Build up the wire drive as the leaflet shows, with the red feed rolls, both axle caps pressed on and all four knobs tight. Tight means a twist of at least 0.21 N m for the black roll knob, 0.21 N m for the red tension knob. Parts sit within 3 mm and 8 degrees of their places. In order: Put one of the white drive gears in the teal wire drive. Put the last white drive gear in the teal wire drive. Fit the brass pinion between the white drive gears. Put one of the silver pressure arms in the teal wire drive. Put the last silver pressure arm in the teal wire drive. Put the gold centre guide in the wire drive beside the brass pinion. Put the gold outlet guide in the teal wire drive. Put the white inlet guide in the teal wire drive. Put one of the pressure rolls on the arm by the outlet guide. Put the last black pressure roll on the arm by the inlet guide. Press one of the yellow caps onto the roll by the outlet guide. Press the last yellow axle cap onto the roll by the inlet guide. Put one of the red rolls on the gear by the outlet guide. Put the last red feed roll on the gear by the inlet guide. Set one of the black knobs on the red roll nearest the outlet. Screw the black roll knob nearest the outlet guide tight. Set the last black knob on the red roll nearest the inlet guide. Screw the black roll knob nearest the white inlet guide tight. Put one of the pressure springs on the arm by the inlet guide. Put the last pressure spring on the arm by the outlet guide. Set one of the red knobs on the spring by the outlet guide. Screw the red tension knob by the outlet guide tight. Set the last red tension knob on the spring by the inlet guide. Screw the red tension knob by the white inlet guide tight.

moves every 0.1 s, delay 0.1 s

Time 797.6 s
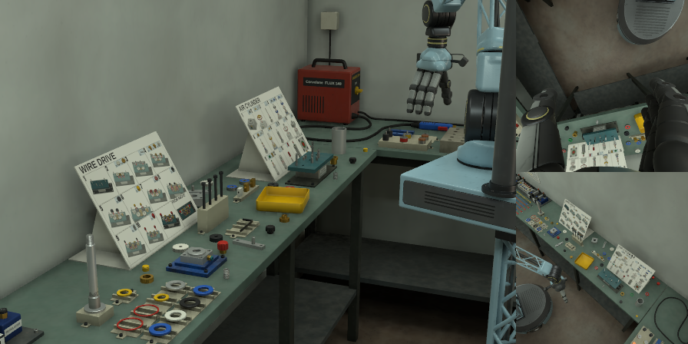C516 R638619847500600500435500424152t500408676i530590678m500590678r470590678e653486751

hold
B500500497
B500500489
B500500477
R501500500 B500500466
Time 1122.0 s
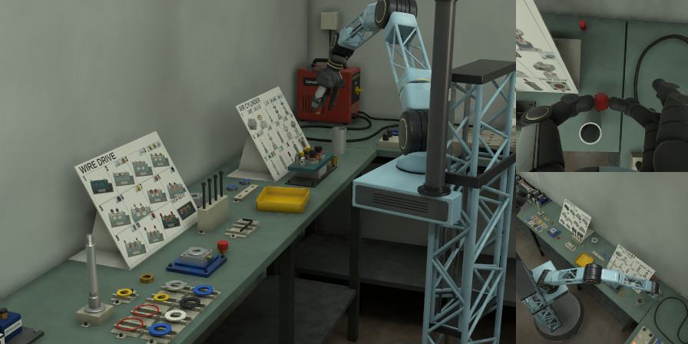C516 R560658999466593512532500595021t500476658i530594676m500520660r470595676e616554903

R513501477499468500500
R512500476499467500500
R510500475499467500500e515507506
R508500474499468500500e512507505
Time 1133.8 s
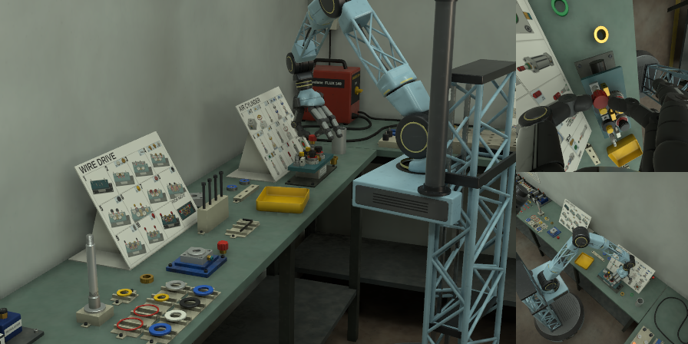C516 R550668942520597488583477450025t500472659i530594676m500520660r470600675e567536859

R499495499500447499500t500496500i500515492m500508501r500513492
R499498499500445499500t500498499i500520489m500507500r500514491
R500499499500446500500t500500499i500522486m500505500r500513491
R501499499500448500500i500516489r500512491
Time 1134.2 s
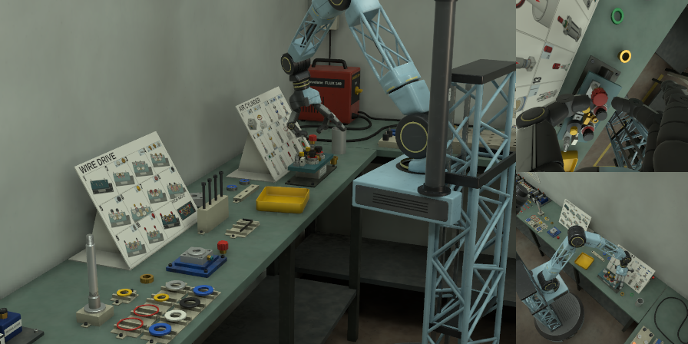C516 R550667942523597506593476527034t500469658i530613666m500527660r470612667e573530854

R501500498501450500500t500501500i500511491r500511491
R500500499501453500500r500509493e527486495
R501500499500456500500i500502498
R502500500500460500500
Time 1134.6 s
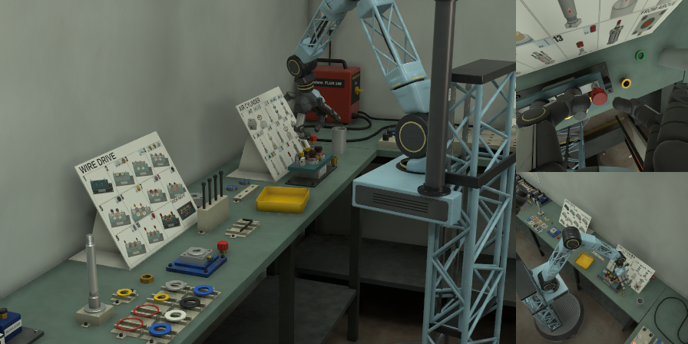C516 R550667942515597519557476578034t500470658i530620661m500527660r470623658e581525852

R501500499500462501500i500503497
R500500499500464501500i500505496
R501500500500466501500
R501500500499468500500
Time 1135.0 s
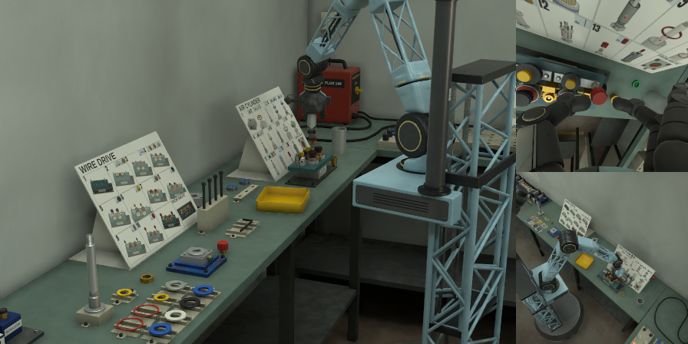C516 R550667942500597524499476597034t500470658i530621660m500527660r470624657e594521853

R501499500500468500500i500504496
R501500500500469501500
R502500500499470501500
R502500501499470500500i500504496
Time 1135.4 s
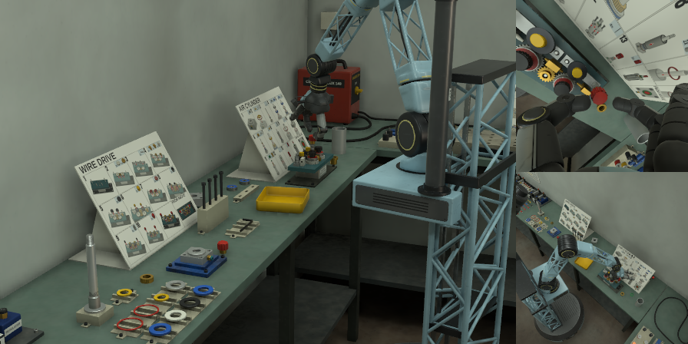C516 R550667942490597522459476588034t500470658i530622659m500527660r470624657e602521855

R501501501499470500500i500503497
R500501501499470501500e528506517
R500500501499470501500
R501500500499469501500
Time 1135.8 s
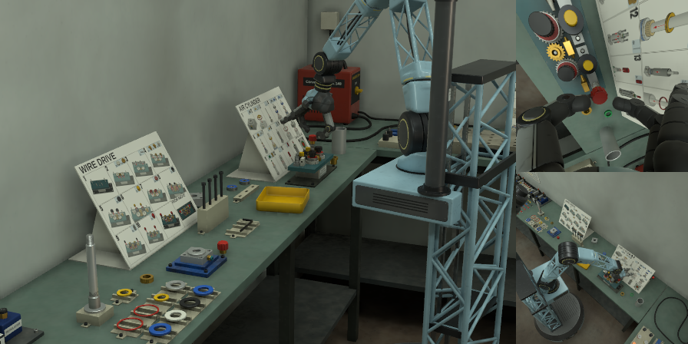C516 R550667942481597514420476555034t500470658i530621660m500527660r470624657e615523863

R500501500499467501500
R501501501500464500500i500503497
R501501501499461500500e528515527
R500500501499459500500
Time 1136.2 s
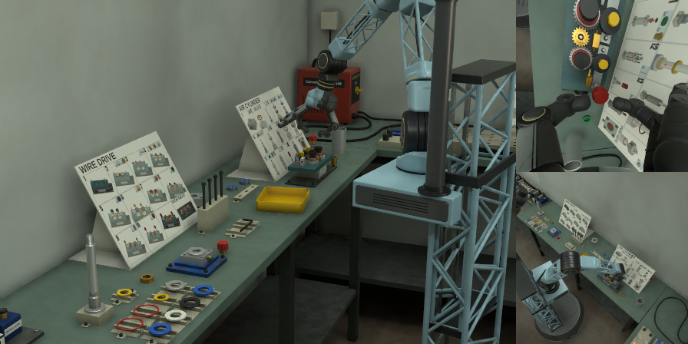C516 R550667942477597502403477505034t500470658i530620661m500527660r470624657e626528873

R500501502499456500500i500503497
R500501500499453500500
R500501501499451500500i500503497
R499500501499449500500i500503497
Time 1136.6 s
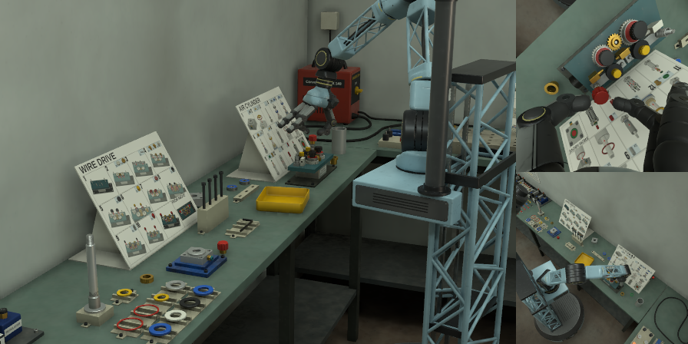C516 R550667942480597488418477448034t500470658i530619662m500527660r470624657e633534882

R498501500499447500500i500503497e508530532
R499503499500446499500i500503497
R500507499500446499500i500507494
R499509498499452499500t500504500i500508493m500496500
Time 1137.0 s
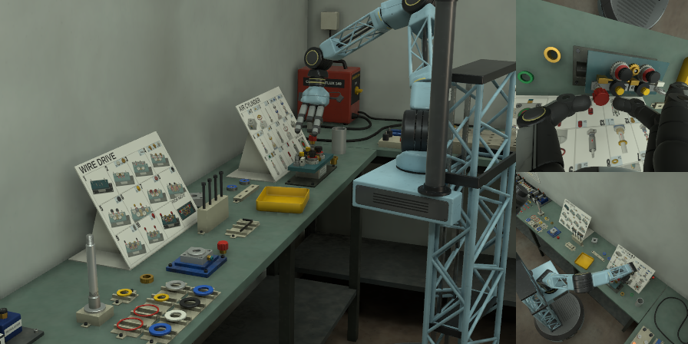C516 R550667942495597477482477404034t500470658i530617664m500527660r470624657e637546895

R499509498500461499500t500505500m500495500
R500507498500475499500t500505500m500495500
Rm500495500
Rt500498500m500495500
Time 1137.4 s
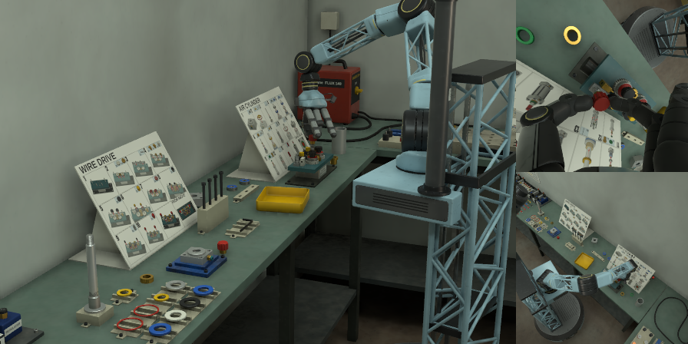C516 R550671941507597477531476408026t500473658i530621660m500523660r470624657e635554902

R499500498500500500500t500500499m500497499
Rt500503498i500500499m500493496r500497503
Rt500508496i500496503m500489494r500493506
Ri500493506m500489494r500492507
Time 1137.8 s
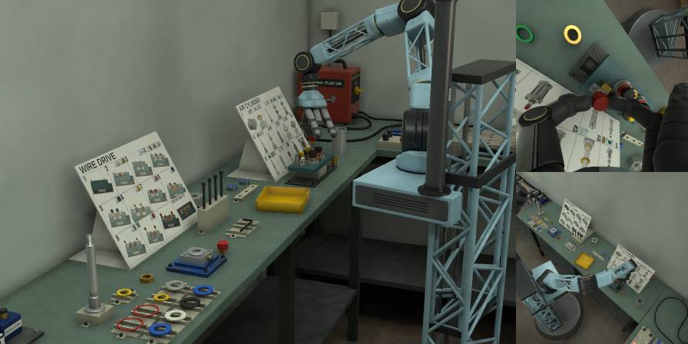C516 R550671941507597477531476408025t500473658i530620661m500520660r470623658e635554902

Rt500510496i500494505m500488494r500490508
R499500500500503500500i500495503m500488495r500492506
R499501500500515500500i500496503r500493505e503498498
R499501499500529500500i500497502
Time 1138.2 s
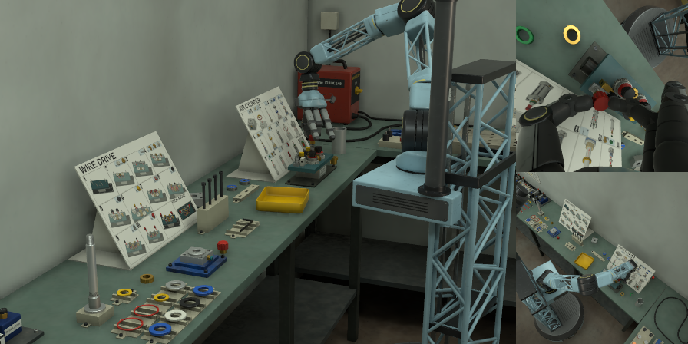C516 R550671941505597477521476405023t500474658i530608670m500520659r470611668e635553901

R499501499500542500500
R499501499500551500500r500498501
R499501500500553500500
R499501500499552500500i500499501r500497502
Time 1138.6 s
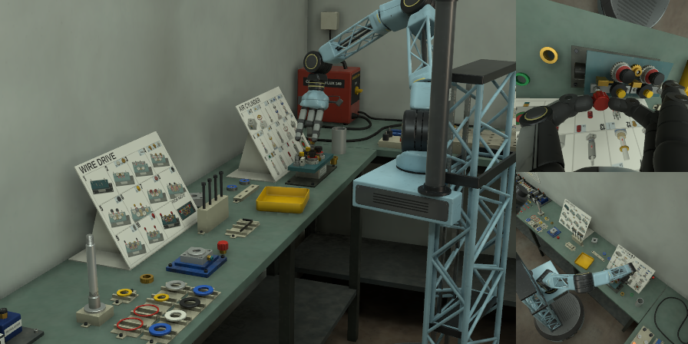C516 R550671941491597479463477410023t500474658i530608670m500520659r470608670e636547896

R498501501500552501500r500496502
R498501501500552501500
R498500501500549500500i500500499
R499501502500546500500r500496502
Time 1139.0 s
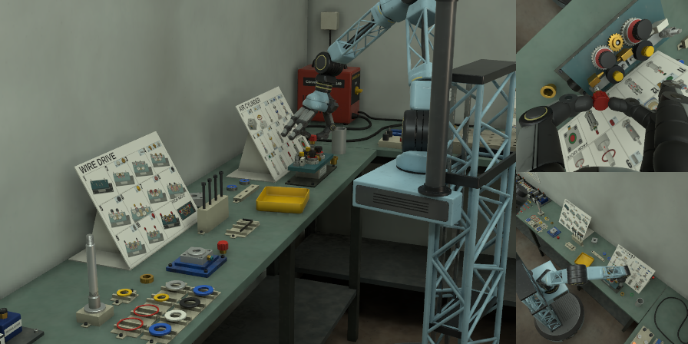C516 R549671941477597493407476472023t500474658i530606672m500520659r470603673e630534881

R499501502500544500500
R499500502500542500500r500495502
R499500503501540500500
R500500503501536500500r500497501
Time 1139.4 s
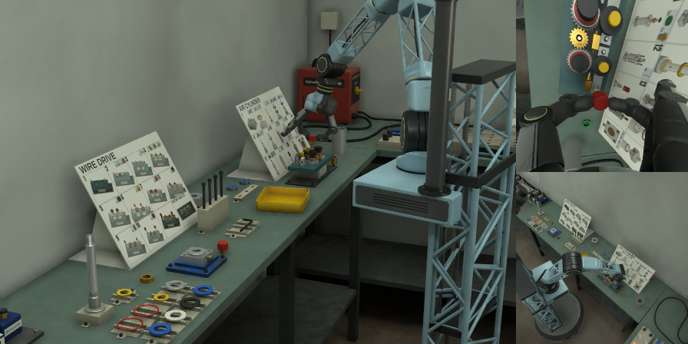C516 R549671942478597508409476534023t500473658i530602674m500520659r470598675e619526870

R500500503500532500500m500489496r500496502
R500501503500530500500
R500501503501530500500
R501501503501529500500e477497487
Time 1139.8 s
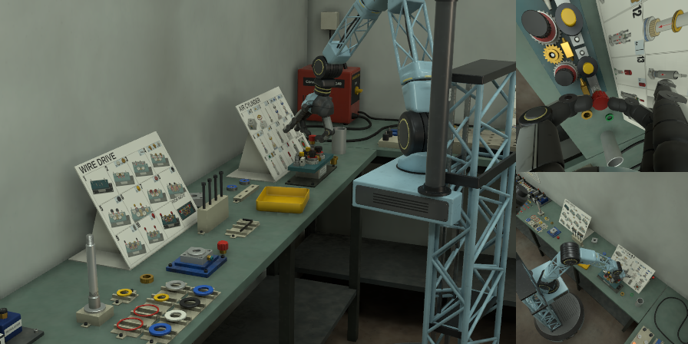C516 R549671942484597517436476573023t500473658i530602674m500519659r470595677e608523862

R501501503501529500500
R501501503500529499500
R501501503500529499500
R501501503501530500500
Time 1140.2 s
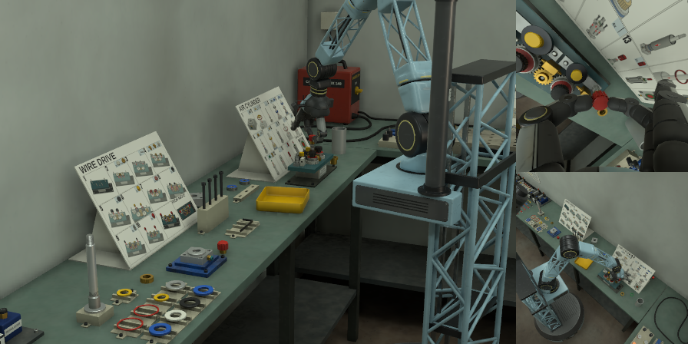C516 R549671942492597522468477592023t500473658i530602674m500519659r470594677e600522858

R501501503501531500500
R502501503500531499500
R501501502500534499500
R501501502501537499500e474507496
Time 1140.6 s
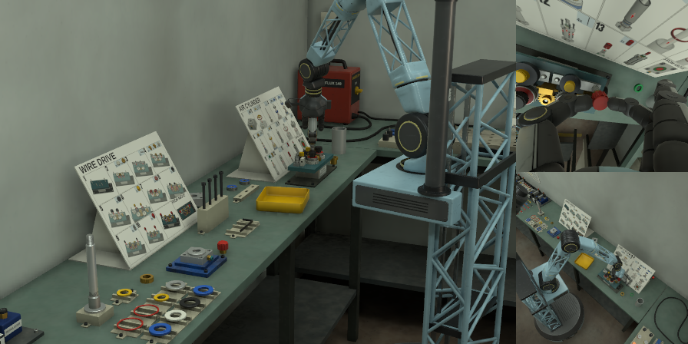C516 R550671942505597523521477595023t500473658i530602674m500519659r470594677e587524853

R502501502501539499500
R502501502500542499500
R502501502500544499500
R502501501500547499500
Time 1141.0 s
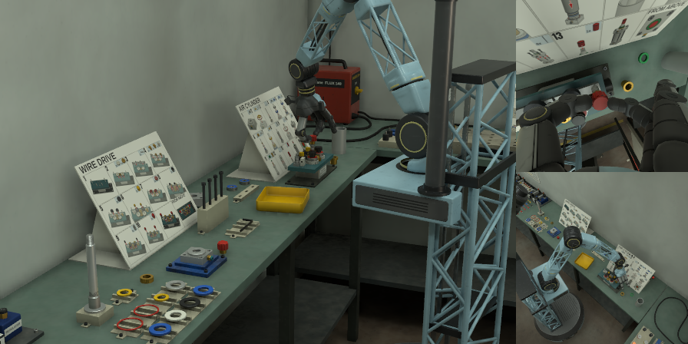C516 R550671942517597515573477564023t500473658i530602674m500519659r470594677e576528852

R502501501500550499500
R502501501500552499500t500511494i500506496m500491497
R502501500500553499500
R501501500500554499500
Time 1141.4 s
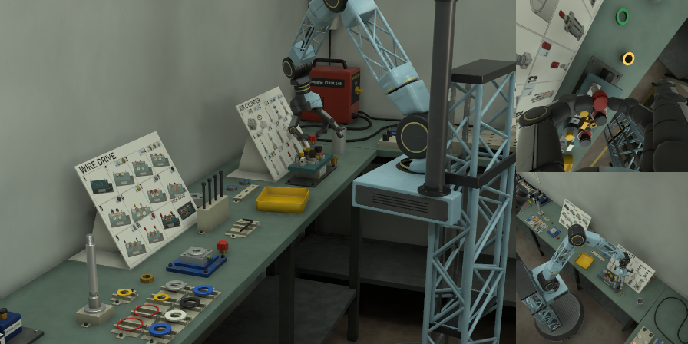C516 R551671942523597501597477503023t500473658i530602674m500519659r470594677e567533854

R501501500499554499500t500510495m500491497e487515513
R501501500499547500500t500504498i500502499m500496499
R501501500499537500500t500499500i500500501m500499500
R500498500500514500500m500500499
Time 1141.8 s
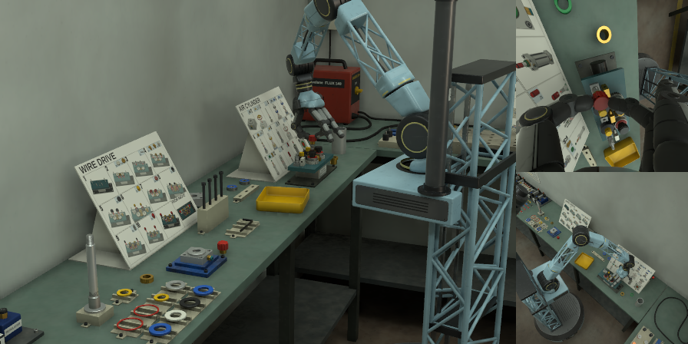C516 R550671941517597484573477436023t500474658i530603674m500520660r470594677e561539858

R499495501500486500500t500498500
R499492501500464500500t500498500i500498501m500500499
R499492500500451499500t500497500i500502499m500503500r500506497
R499494500500447499500t500496500i500513492m500507501r500517491
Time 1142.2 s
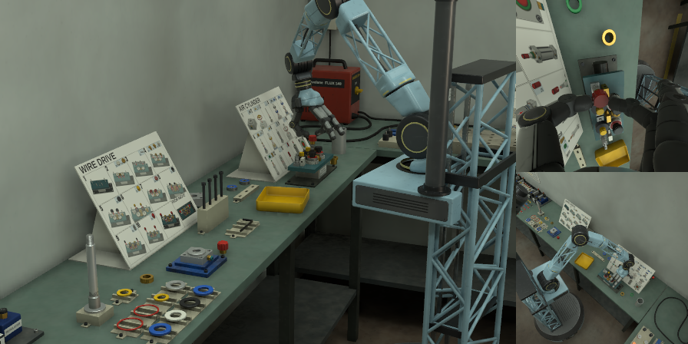C516 R550668942522597492592477468026t500471658i530602674m500521659r470595676e564536856

R500497499500446499500t500498500i500514491r500522487
R500499499500446500500r500521486
R500499499500447500500t500501500i500511491m500502500r500513490
R501499499501450500500i500509492r500509493
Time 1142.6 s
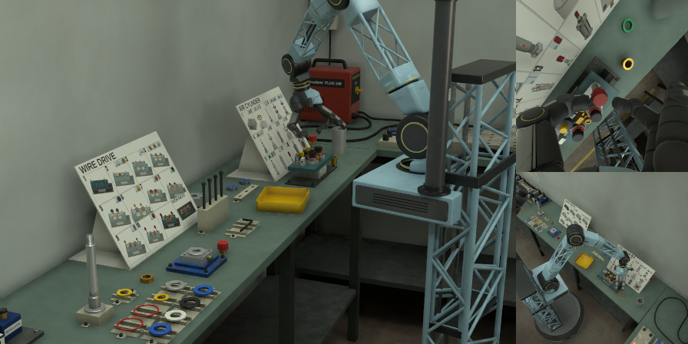C516 R550667942521597510586476546034t500470658i530616665m500527660r470619662e572529851

R501500499501454500500i500509492e529485496
R501500499500456500500i500508493r500503497
R501500499500459500500i500506494r500501499
R501500499500462501500i500505496r500501499
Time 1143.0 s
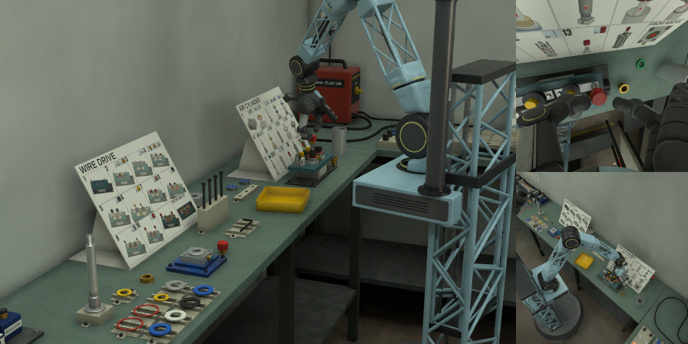C516 R550667942510597522537476590033t500470658i530622659m500527660r470624658e584524850

R501500499500465501500i500503497
R502499501500467501500i500505496
R501500500500468500500
R501499500500469500500i500502498
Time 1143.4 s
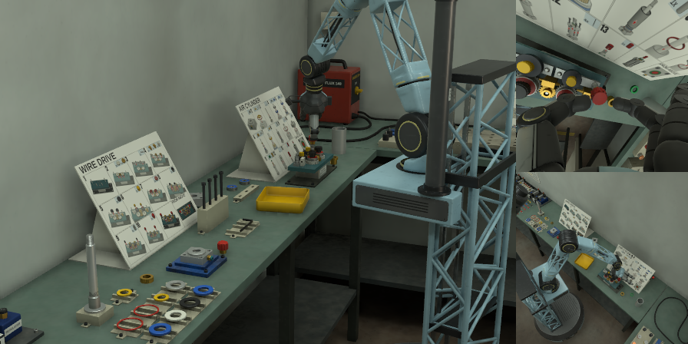C516 R550667942499597524493476597033t500470658i530624658m500527660r470625657e592521852

R501500500499470501500
R501500500499470501500
R501500501499470501500
R501500501499470501500
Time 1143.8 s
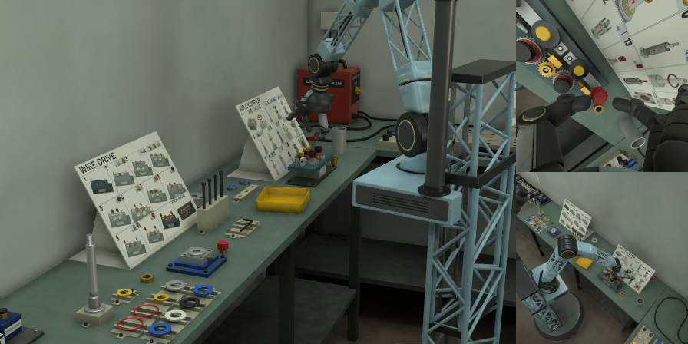C516 R550667942488597521450476583033t500470658i530625657m500527660r470625657e602521856

R501501501500470500500
R501501501500470500500
R500500500499469501500
R501500500499467501500e529509522
